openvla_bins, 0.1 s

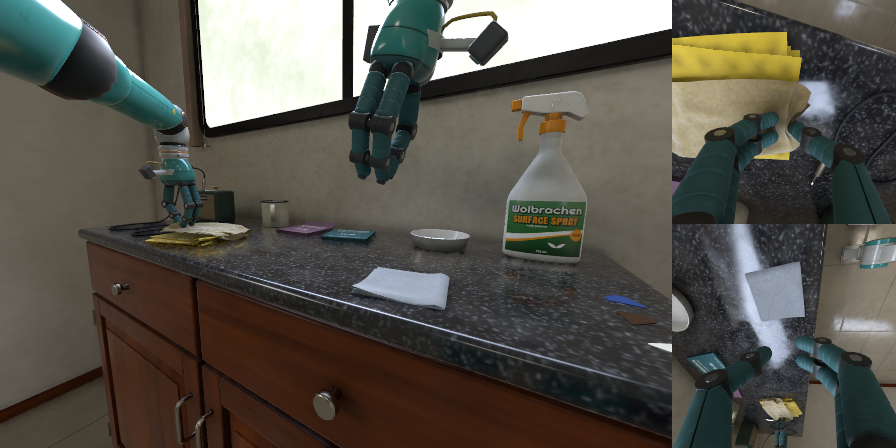R 53 -66 295, -16 92 35, -55 21 -81, 26, tips 0 -22 146, 12 21 147, -12 21 147. L -378 -9 644, 1 98 19, -93 -6 36, 11, tips 0 15 145, 12 -14 146, -12 -14 147. Head 33 8. Camera 941, 0 -99 -14

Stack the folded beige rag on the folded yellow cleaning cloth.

128 128 128 128 128 128 52 128 128 128 128 128 128 128 128 128 127 128 128 130 128 129 42 128 128 128 128 127 128 128 127 128 128 128
